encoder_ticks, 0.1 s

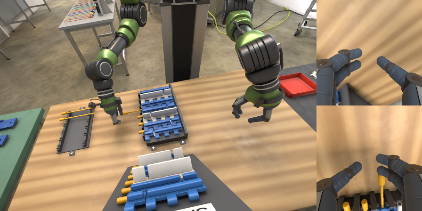R joints 8 -7 92 20 -55 144, 454 -250 42, -9 -3 -100, -93 -35 9, 24, tips 0 -21 145, 12 20 146, -12 20 147. L joints 0 -7 105 -30 -81 -119, 444 265 121, -4 -8 -100, 49 87 -9, 25, tips 0 22 145, 12 -20 146, -12 -21 147. Torso joints 793. Base. Camera 791 58 576, -61 -20 -77, -19 98 -10
2142,1967,3098,2271,1419,3690,24,0,-21,145,12,20,146,-12,20,147,2048,1970,3245,1702,1130,692,25,0,22,145,12,-20,146,-12,-21,147,793,0,0,2048

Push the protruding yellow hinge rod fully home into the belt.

2085,1942,3122,2239,1437,3756,24,0,-20,145,12,19,147,-12,19,147,2049,1970,3245,1702,1130,691,25,0,22,145,12,-20,146,-12,-21,147,793,0,0,2048
